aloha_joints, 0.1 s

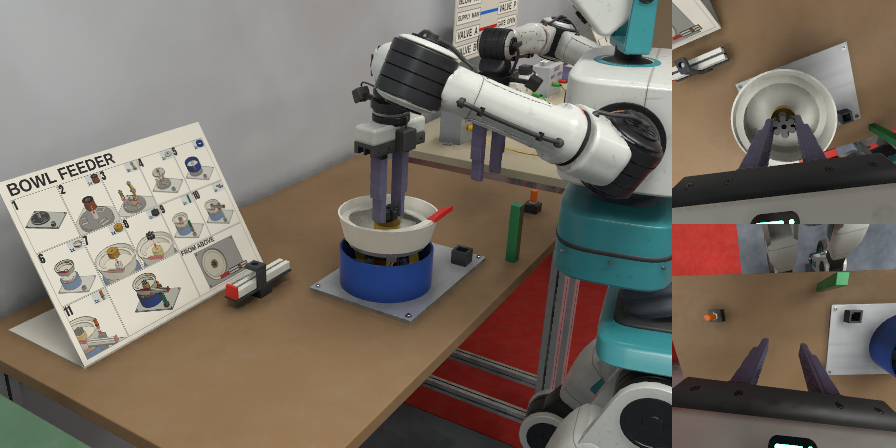R joints 101 52 -86 132 -77 95 -79, 320 -180 138, 0 0 -100, 34 94 0, 55. L joints 118 34 -111 108 -68 79 46, 418 131 145, 0 0 -100, -37 -93 1, 37. Torso joints 324. Base. Camera -3 1279 640, 38 -84 -39, -91 -42 0
[2.068, 0.596, -1.932, 1.884, -1.195, 1.387, 0.804, 0.29, 1.758, 0.900, -1.506, 2.303, -1.342, 1.651, -1.378, 0.43, 0.324, 0.000, 0.000, 0.000]

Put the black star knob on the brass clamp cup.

[2.032, 0.615, -1.888, 1.893, -1.229, 1.409, 0.336, 0.00, 1.756, 0.899, -1.508, 2.303, -1.345, 1.650, -1.377, 0.43, 0.325, 0.000, 0.000, 0.000]
